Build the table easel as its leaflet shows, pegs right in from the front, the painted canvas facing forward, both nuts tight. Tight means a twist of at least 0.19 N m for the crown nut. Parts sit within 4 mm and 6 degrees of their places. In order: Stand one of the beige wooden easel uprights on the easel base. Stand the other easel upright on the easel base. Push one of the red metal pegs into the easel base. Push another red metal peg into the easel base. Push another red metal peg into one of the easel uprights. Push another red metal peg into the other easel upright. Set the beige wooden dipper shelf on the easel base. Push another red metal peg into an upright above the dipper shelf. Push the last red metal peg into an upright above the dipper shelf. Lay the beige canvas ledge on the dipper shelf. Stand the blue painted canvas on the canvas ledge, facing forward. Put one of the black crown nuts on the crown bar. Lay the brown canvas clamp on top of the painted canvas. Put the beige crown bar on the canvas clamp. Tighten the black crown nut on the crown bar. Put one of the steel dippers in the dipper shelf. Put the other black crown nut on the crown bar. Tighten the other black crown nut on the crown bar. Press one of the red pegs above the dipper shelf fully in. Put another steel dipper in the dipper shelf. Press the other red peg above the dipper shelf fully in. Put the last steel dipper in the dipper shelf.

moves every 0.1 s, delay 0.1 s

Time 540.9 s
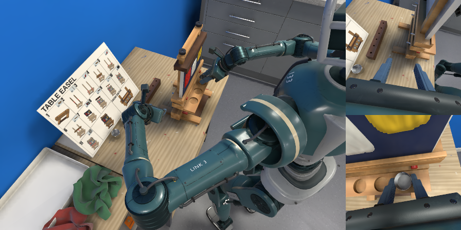C555 R539697443442580516528500596036e643657454 L489683389528571565592500461052e491623283

R500502499
R500502500
R500503500
R500500500500500500500
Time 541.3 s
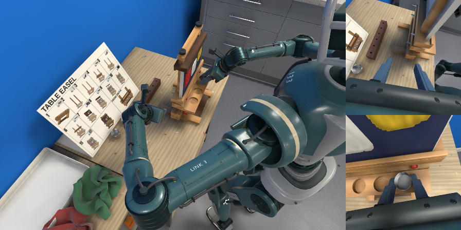C555 R539697443442580517528500596036e643657454 L489683389528571565592500461052e491623283

hold
hold
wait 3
R500500500500500500514 L498501500500498500500
R500500500500500500508 L495503501499495500500
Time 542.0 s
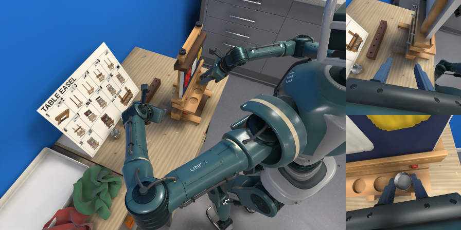C555 R539697443442580517528500596038e643657454 L489683389528571565592500461052e491623283

L491505502499491500500
L488506503498487499500
R501498500 L486508503498484499500
R502495500 L484509504498483500500
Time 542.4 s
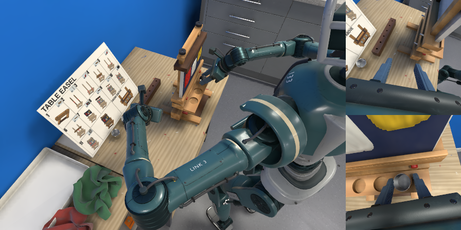C555 R539697442442580517528500596044e643657454 L485685390518572567597498476052e491623283

R505490499 L484509503497483500500
R507487498500500500488 L483509503497482499500
R508487499500500501500 L483509503498482499500
R507488500501500503477 L483510502498483500500
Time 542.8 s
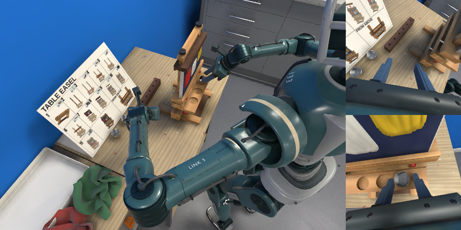C555 R542693442442579517528500596040e645656455 L478689391501575567600497502052e490623284

R507491502502500505500 L484510501497483500500
R506494503502499506484 L484509502498482499500
R506497504502499507500 L484508502498482499500
R506497505502499508487 L484509501497482500500
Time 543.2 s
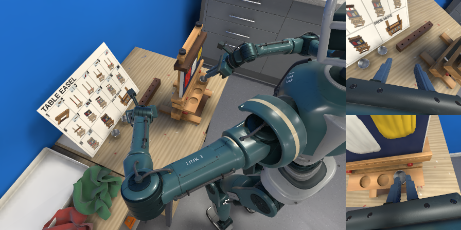C555 R545689443435573519527500596010e652656455 L470694392483577561595496531052e487624289

R507497505502499508500 L485509502498483500500
R506498505502499508500 L485509502498484499500
R504498505502500508500 L486510503498485499500
R503499505502500508500 L488511506498487500500
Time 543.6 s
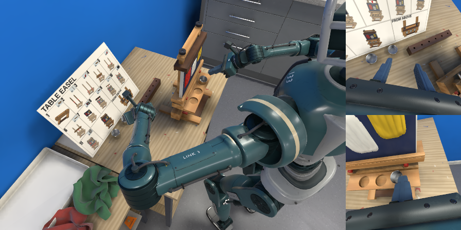C555 R547688445427566520526500597000e659657454 L464697393471579554586497550052e486624293

R502500505502499507500 L489512506499489500500
R500502505502499506500 L489513505499489500500e494501519
R498503504502500505500 L489513506499489500500
R497504504501500505500 L488512508498490500500
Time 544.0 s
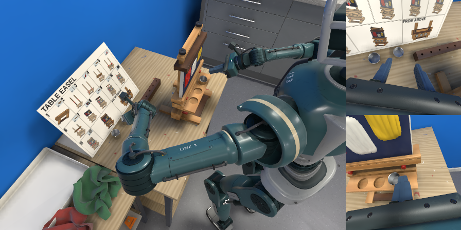C555 R548689447421557521525500597000e664659452 L459703395463580547576498565052e483626301

R497504504501499505500 L489513507498490499500
R497502504502499505500 L489512507499490499500
R497503504502500504500 L490511506499490500500
R497503504501500504500 L491510504498491500500
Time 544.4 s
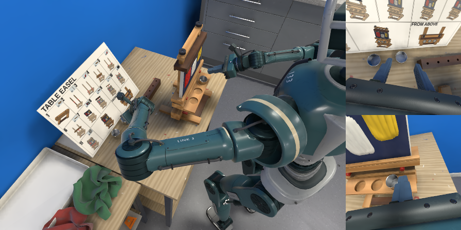C555 R546690449416550522525499597000e666662450 L454709398456582538564499577052e481629312

R495505503500500504500 L493507504499494500500
R494506503 L496505503500496500500
R493507502501500501500 L498503501
R493507501
